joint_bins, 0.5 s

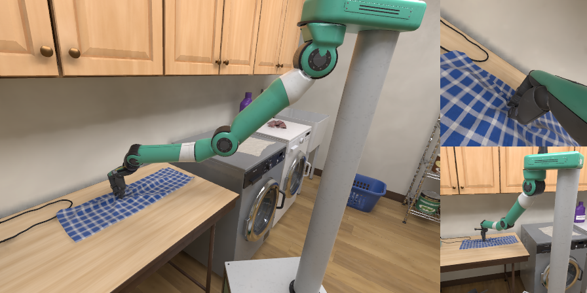R joints 14 35 46 -25 -50 42, 791 -229 764, 0 -2 -100, 71 -71 1, 0, tips 22 45 154, 29 63 155, 9 61 155. Camera 517 780 1393, -17 -92 -35, -99 15 8

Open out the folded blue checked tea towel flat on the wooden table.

127 119 160 135 107 117 0 128 128 128 128 128 128 128 128 128
